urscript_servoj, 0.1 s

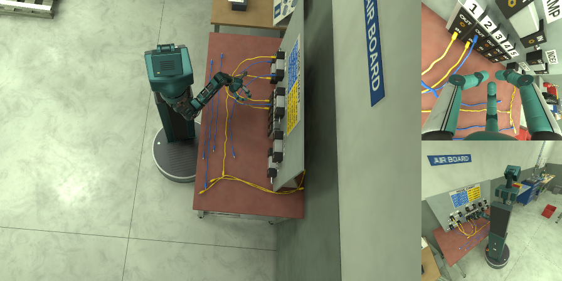R joints -118 7 115 -14 -79 113, 0 445 228, 56 59 -58, 83 -39 40, 16, tips 0 -16 152, 14 8 152, -14 8 152. Torso joints 801. Base. Camera 805 -21 2122, -29 9 -95, 22 98 3
servoj([-2.0642, 0.1295, 1.9989, -0.2524, -1.3745, 1.9643])
rq_move(228)
set_thumb([0.000, -0.016, 0.152])
set_index([0.014, 0.008, 0.152])
set_middle([-0.014, 0.008, 0.152])
set_torso([0.801])
set_base([0.000, 0.000, 0.0000])

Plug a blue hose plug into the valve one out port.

servoj([-2.0437, 0.0809, 1.9763, -0.3458, -1.3503, 2.1055])
rq_move(227)
set_index([0.014, 0.008, 0.153])
